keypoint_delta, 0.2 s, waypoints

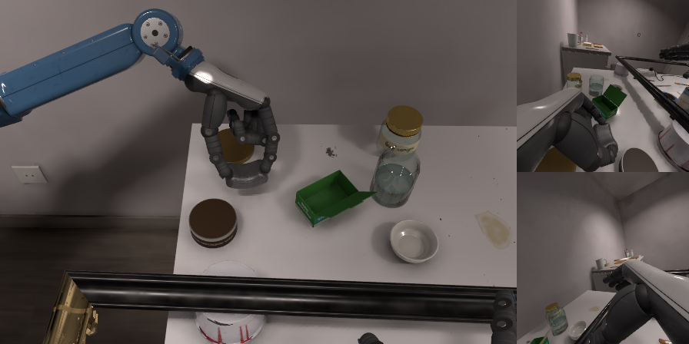R 211 568 204, 10 53 84, 91 -39 13, 136, tips 21 -15 175, 30 148 177, 6 149 178, -18 150 173, -40 147 146. L -22 707 554, 10 75 -65, -99 0 -15, 32, tips 22 -29 177, 21 -103 178, 9 -62 97, -14 -58 86, -30 -57 78. Camera 790, 0 80 61, 100 0 0

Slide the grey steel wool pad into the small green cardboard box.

R501501500500499499500500499 L530483491533501501503501505t500498500i500502500m500500504r500501502l500500502
